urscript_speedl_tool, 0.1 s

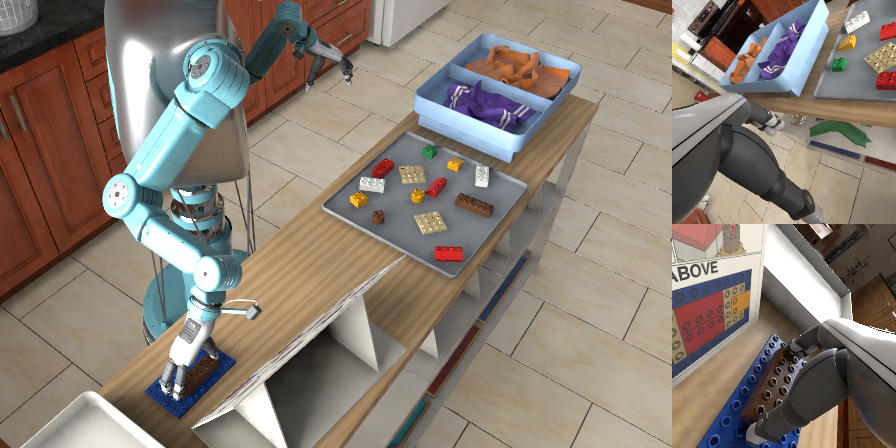R -246 1107 687, -1 100 0, -60 -1 -80, 94, tips 14 -7 124, 21 103 125, 4 102 126. L 6 965 1509, 0 100 0, -94 0 -33, 96, tips 15 12 123, 21 -106 124, 4 -106 125. Base. Camera 1915, 2 71 71, 100 -3 0

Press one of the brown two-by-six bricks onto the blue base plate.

speedl(in_tool([0.001, 0.000, -0.033, 0.00, 0.00, 0.00]), a=5) # right
rq_move(1) # right
set_thumb([0.000, 0.000, 0.000]) # right
set_index([0.000, 0.000, 0.000]) # right
set_middle([0.000, 0.000, 0.000]) # right
speedl(in_tool([0.000, 0.000, 0.000, 0.00, 0.00, 0.00]), a=5) # left
rq_move(0) # left
set_thumb([0.000, 0.000, 0.000]) # left
set_index([0.000, 0.000, 0.000]) # left
set_middle([0.000, 0.000, 0.000]) # left
set_base([0.000, 0.000, 0.00])
